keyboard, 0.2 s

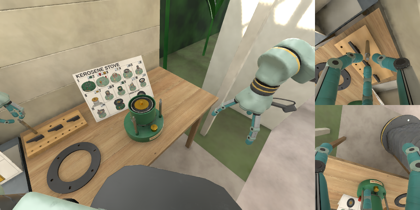R 297 379 283, 0 100 0, -84 0 -54, 142, tips 0 -82 147, 71 40 147, -71 41 147. L -672 470 373, 0 100 0, -68 0 73, 23, tips 0 19 147, 17 -10 146, -17 -9 147. Base. Camera 639, 0 72 69, 100 0 0

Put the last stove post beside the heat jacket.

L> f9 x1
